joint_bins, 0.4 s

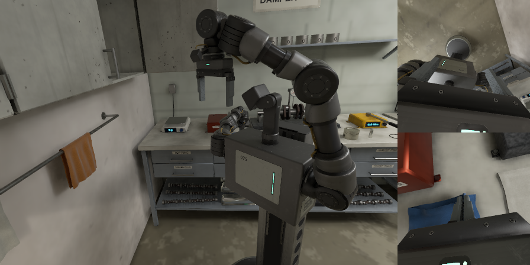R joints 96 140 56 25 52 -44 86, -596 -671 956, -42 -48 -77, -73 68 -2, 4. L joints 166 -7 -122 52 18 115 -106, 315 -41 1469, 0 0 -100, 0 -100 0, 110. Torso joints 679. Camera 764 424 1611, -59 -73 -36, -76 64 -6

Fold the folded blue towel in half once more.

131 134 126 111 112 138 141 1 127 127 128 127 128 128 128 255 128
